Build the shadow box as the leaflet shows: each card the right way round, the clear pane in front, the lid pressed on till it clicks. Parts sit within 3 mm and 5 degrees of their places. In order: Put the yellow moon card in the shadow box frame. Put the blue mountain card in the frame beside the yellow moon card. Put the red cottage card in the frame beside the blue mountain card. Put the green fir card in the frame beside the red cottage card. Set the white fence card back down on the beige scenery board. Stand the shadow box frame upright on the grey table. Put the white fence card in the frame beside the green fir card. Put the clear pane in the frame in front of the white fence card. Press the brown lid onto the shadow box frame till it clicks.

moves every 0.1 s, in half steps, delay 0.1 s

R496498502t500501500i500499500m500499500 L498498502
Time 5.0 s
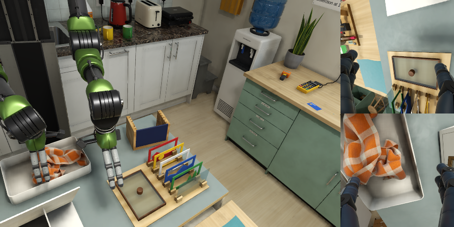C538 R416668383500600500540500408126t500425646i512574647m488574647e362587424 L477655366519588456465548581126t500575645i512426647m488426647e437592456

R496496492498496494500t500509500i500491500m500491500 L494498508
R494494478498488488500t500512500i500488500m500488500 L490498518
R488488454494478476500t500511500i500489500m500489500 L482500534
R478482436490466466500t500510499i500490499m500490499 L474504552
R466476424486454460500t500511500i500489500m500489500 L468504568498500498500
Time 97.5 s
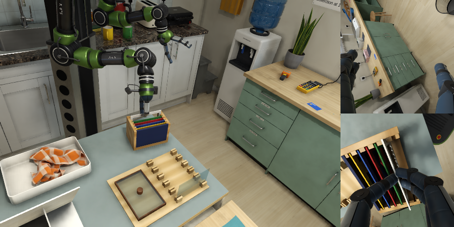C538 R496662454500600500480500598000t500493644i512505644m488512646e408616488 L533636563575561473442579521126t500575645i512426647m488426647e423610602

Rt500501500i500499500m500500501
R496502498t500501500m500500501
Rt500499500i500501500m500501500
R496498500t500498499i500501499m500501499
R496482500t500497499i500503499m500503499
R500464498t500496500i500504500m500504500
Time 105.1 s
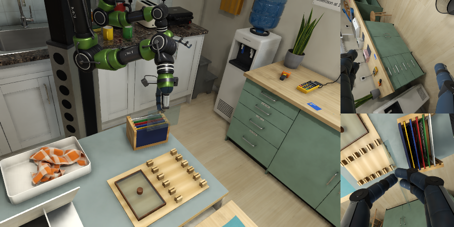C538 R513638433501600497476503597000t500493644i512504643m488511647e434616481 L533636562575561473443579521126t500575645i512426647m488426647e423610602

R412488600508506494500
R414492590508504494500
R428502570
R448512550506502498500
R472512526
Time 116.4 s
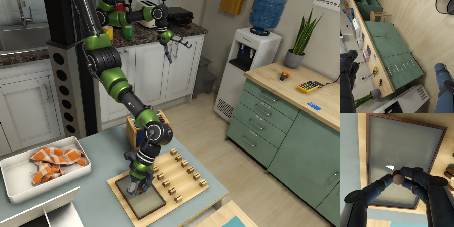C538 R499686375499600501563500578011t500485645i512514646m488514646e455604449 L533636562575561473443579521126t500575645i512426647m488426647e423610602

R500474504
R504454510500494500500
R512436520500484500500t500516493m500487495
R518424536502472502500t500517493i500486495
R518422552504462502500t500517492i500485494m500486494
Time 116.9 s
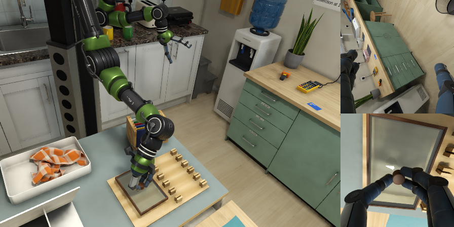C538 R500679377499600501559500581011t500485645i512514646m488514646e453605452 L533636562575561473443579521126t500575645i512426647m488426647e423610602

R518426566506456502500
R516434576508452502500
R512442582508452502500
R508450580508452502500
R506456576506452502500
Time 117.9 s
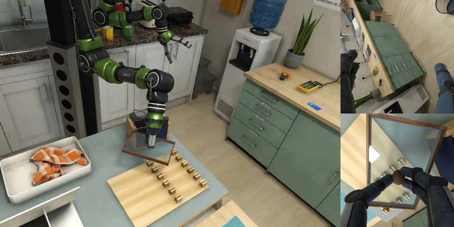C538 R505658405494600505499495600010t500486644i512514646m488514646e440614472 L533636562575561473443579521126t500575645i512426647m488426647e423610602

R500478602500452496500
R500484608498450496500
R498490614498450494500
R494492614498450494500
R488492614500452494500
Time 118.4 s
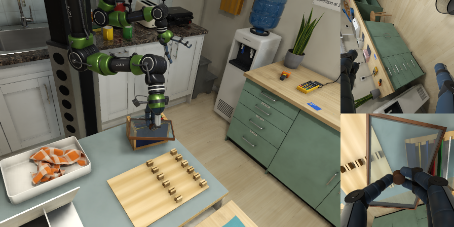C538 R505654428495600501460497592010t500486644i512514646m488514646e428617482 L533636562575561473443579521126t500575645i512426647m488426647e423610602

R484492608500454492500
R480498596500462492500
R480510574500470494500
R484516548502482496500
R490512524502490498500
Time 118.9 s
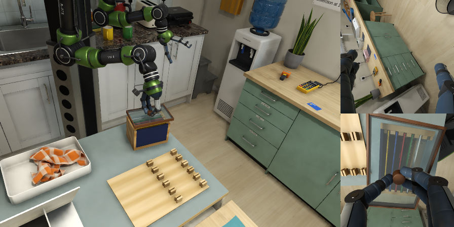C538 R501654448500600499436500577010t500486644i512514646m488514646e412616489 L533636563575561473443579521126t500575645i512426647m488426647e424610602

hold
hold
hold
hold
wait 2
R498510494502504502500
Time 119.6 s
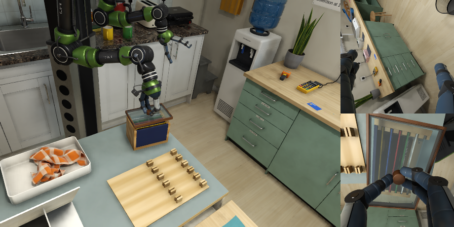C538 R501655450500600500434500575010t500486644i512514646m488514646e409616490 L533636562575561473443579521126t500575645i512426647m488426647e423610602

R498518490504506504500
R498520490
R498516494
R498510498
R498510500t500516493i500484493m500485493
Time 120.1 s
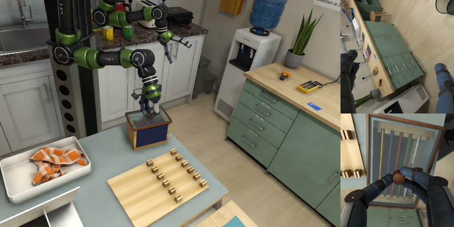C538 R501658448498600502436497577010t500486644i512514646m488514646e410616490 L533636562575561473442579521126t500575645i512426647m488426647e423610602

R498510500
R498510500
R498510500
R498510500
hold
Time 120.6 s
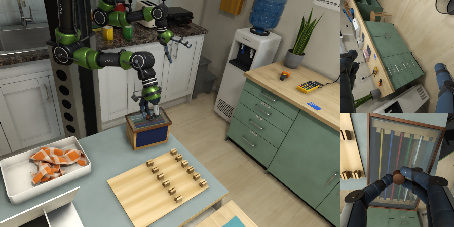C538 R500661448498600502436497577010t500486644i512513646m488513646e410616490 L533636562575561473443579521126t500575645i512426647m488426647e423610602

hold
hold
R498506500
R498510502
R498516502
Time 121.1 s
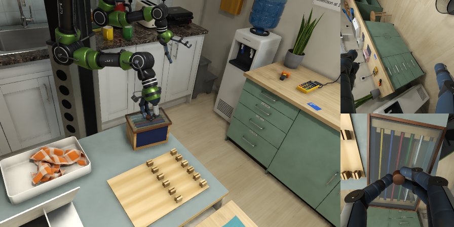C538 R501661448499600502436498577010t500486644i512513646m488513645e410616490 L533636563575561473443579521126t500575645i512426647m488426647e423610602

R498520502
R498522502
Rt500518492i500486494m500487495
R498524500500500502500
hold
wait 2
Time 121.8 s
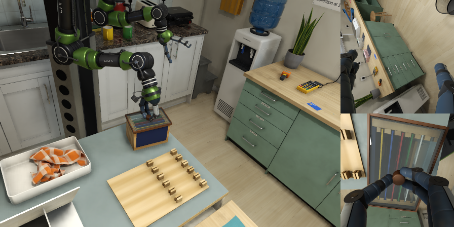C538 R501661448499600502436498577010t500486644i512513645m488513645e410616490 L533636563575561473443579520126t500575645i512426647m488426647e423610602

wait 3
R498518502
R498516502
R498512500
R498510500
R498506500
R496506500
R496504500
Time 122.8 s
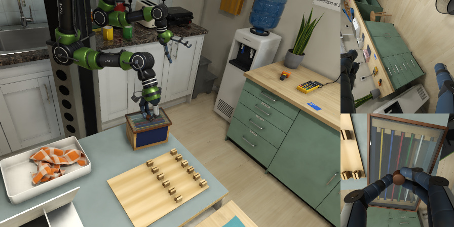C538 R501661448499600502436498577010t500486644i512513645m488514645e410616490 L533636563575561473443579520126t500575645i512426647m488426647e423610602

R496502502
hold
R496500504
hold
R498498500
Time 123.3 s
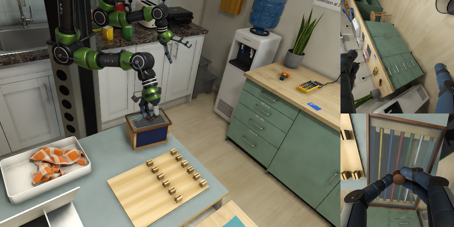C538 R501661448498600502436498577010t500486644i512513646m488514645e410616490 L533636562575561473442579521126t500575645i512426647m488426647e424610602

R498502498
R498506498
R498508500
R498508500
R498512500498500500500
R498512500496500500500
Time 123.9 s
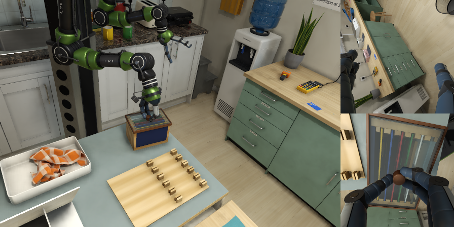C538 R501662448499600502436498577010t500486644i512513646m488514645e410616490 L533636563575561473443579520126t500575645i512426647m488426647e424610602

R496514502494500500500
R496514502492500500500
R498516500492500502500
R498516500494500502500
R498518500494500502500
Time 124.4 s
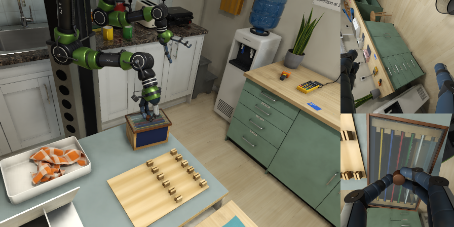C538 R501662448499600498436501577010t500486644i512513645m488514645e409616490 L533636563575561473443579520126t500575645i512426647m488426647e423610602

R496518498496500502500
R496520498498500502500
R500500498502500500500
hold
hold
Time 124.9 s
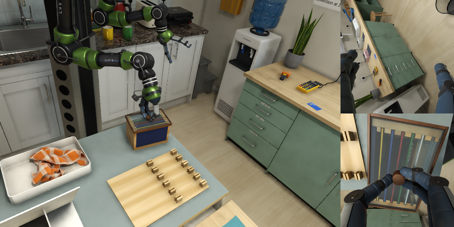C538 R501662448499600496436502576010t500486644i512513645m488513645e409616490 L533636563575561473443579520126t500575645i512426647m488426647e423610602

hold
hold
Rt500509496i500492497m500492497
Rt500501500i500499500m500499500
R498498500t500499500i500501500m500501500
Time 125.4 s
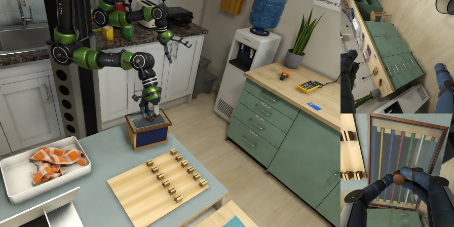C538 R501662448499600496436502577010t500486644i512513646m488514645e409616490 L533636563575561473443579521126t500575645i512426647m488426647e424610602

R498494500t500498500i500503500m500503500
R500476502t500497500i500504500m500504500
R498452506t500493500i500508500m500507500
R488424520500498500500t500485500i500514500m500515500
R474410534t500487501m500512501
R466414540
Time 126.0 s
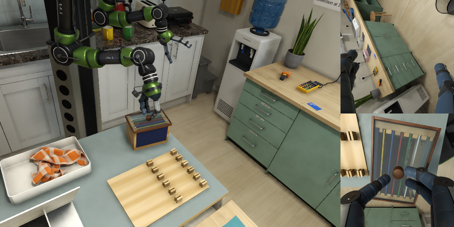C538 R500656449499600496436502576028t500477645i512522646m488523646e409616489 L533636562575561473443579521126t500575645i512426647m488426647e424610602

R466432534500502500500
R476460520
R488482508t500499500
hold
hold
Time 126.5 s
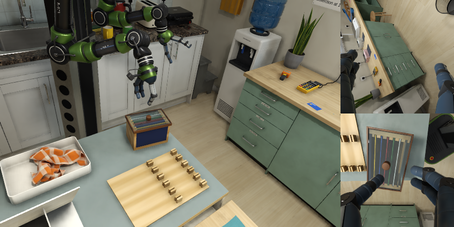C538 R495643455499600496436503577044t500469646i512530646m488530646e405615489 L533636563575561473443579521126t500575645i512426647m488426647e423610602

hold
hold
hold
hold
R498500500
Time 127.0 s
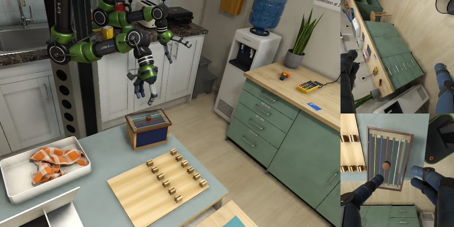C538 R495643455499600496436502577045t500468646i512531646m488530646e405615489 L533636562575561473443579521126t500575645i512426647m488426647e423610602

hold
hold
hold
hold
hold
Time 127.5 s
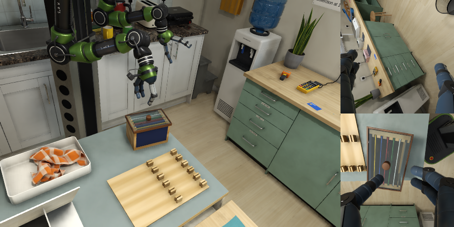C538 R495643455499600496436502577045t500468646i512531646m488530646e405615489 L533636562575561473443579521126t500575645i512426647m488426647e423610602

done
